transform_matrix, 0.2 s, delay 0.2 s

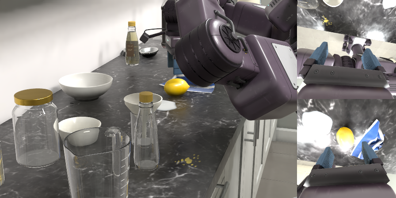R 610 -55 95, 0 -1 -100, 47 -88 1, 78. L 456 266 287, 0 0 -100, 0 -100 0, 94. Camera 195 1401 488, 31 -90 -31, -94 -33 -1
right matrix: 0.883 0.469 -0.002 0.610 0.469 -0.883 -0.010 -0.055 -0.006 0.008 -1.000 0.095; gripper: 0.078
left matrix: 1.000 -0.001 0.000 0.456 -0.001 -1.000 0.000 0.266 0.000 0.000 -1.000 0.287; gripper: 0.094

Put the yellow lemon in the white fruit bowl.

right matrix: 0.857 0.515 -0.003 0.609 0.515 -0.857 -0.009 -0.055 -0.007 0.006 -1.000 0.076
left matrix: 1.000 0.000 0.000 0.457 0.000 -1.000 0.000 0.266 0.000 0.000 -1.000 0.286
